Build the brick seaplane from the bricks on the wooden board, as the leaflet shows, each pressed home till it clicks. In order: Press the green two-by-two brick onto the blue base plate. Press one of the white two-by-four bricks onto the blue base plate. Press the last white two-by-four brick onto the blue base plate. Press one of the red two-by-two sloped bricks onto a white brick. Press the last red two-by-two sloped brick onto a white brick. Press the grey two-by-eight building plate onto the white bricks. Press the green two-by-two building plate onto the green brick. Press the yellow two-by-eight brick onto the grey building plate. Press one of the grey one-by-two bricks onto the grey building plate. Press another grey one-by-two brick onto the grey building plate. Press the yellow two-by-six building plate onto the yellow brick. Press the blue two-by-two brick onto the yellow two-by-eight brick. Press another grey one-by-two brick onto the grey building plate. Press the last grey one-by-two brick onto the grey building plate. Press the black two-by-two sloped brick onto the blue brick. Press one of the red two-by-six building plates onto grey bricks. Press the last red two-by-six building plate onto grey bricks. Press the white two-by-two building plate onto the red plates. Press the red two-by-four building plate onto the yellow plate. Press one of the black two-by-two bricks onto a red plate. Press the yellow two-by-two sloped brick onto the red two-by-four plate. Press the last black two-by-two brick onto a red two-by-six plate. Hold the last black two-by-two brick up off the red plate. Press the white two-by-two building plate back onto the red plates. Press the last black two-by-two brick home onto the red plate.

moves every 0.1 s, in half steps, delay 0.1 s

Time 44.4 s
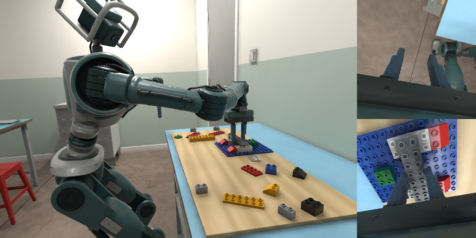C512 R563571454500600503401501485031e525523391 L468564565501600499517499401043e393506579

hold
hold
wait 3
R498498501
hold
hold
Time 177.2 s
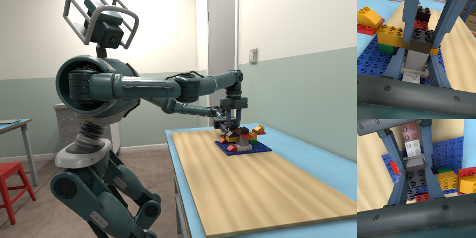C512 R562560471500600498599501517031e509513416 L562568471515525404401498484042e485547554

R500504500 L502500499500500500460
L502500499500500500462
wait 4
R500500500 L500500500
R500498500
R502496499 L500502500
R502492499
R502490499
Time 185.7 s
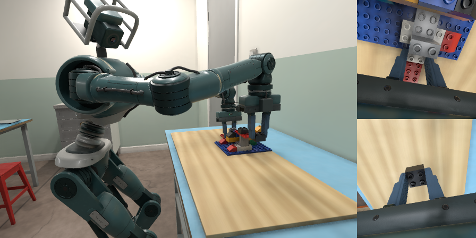C512 R563551401500600498599501517031e499512362 L561577479502599484402499482031e504513538

L501482504
hold
L500500500
hold
hold
hold
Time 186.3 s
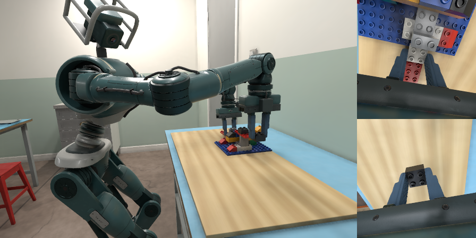C512 R563551401500600498599501517031e499512362 L561574479502599483402499482031e504511539

L496504512
L493510522
L496516522
L499520520
L500518510502502499500
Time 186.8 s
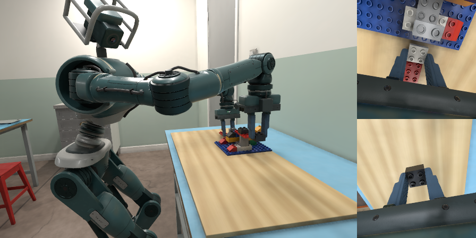C512 R563551401500600498599501517031e499512362 L560576483502599483402499482031e503512542

L498512504
L497510500504500502500
L500508500507498503500
L500510500511500502500
L500512500514500502500
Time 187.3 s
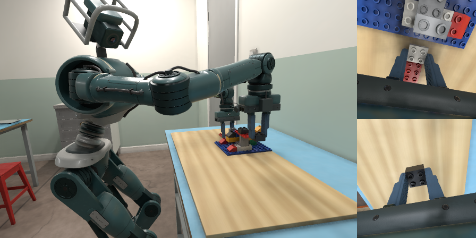C512 R563551401500600498599500517031e499512362 L560579485501599488402499482031e503513541

L500516500517500503500
R503500500 L500516500516500501500
L500516500508500501500
hold
hold
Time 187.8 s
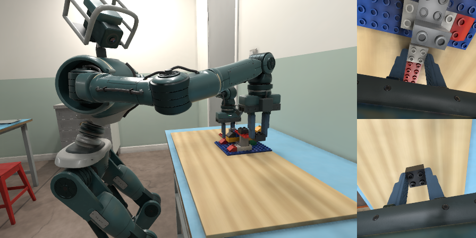C512 R563551401500600498599500517031e500512362 L560579484499600499402499482031e505512535

L500510500
L500500500
L499482498
L499458498
L499432496
L498422494
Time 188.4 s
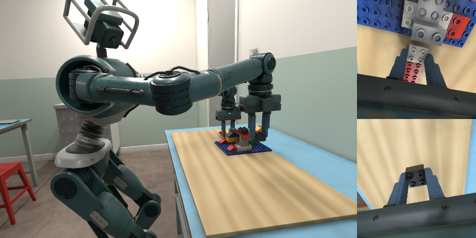C512 R564551401500600498599501517031e500512362 L560575484500600499402499482031e505509536

L500422486
L502432474
L507448454
L510468437
L509490433
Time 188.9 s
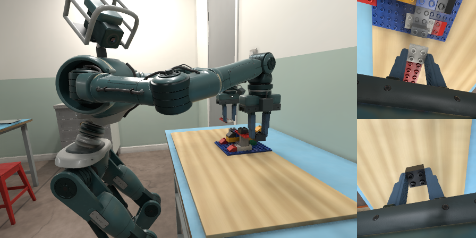C512 R564550401500600498599501517031e500512362 L560556478499600499402499482031e506500531

L509506433
L511516446
L512520458
L509518471
L503514483
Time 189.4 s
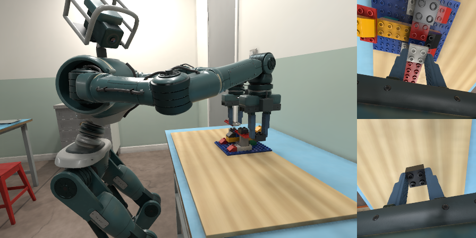C512 R564551401500600498599501517031e500512362 L563557462499600499402499482031e507502513

L501508494
L502504499
hold
hold
L500508497
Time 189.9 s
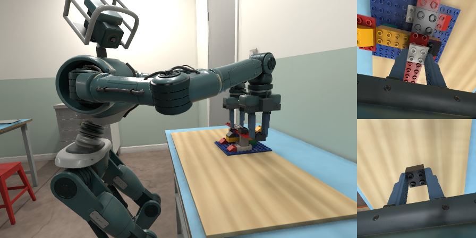C512 R564551401500600498599501517031e500512362 L564559459499600499402499482031e507503510

L502516496
L503512493
L503506493
L500506497
L497504502
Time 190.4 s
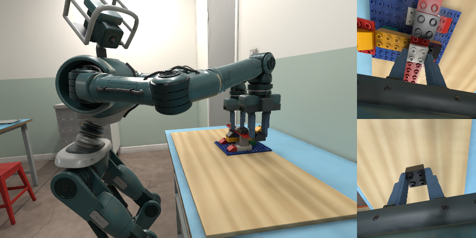C512 R564551401500600498599500517031e500512362 L564561458499600499402499482031e507504508

L500504503
L506504501
hold
L500508500
L496524501
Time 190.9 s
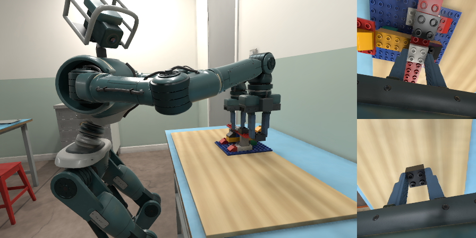C512 R564551401500600498599500517031e500512362 L565561459499600499402499482031e507504508

L496540501
L497538502
hold
hold
hold
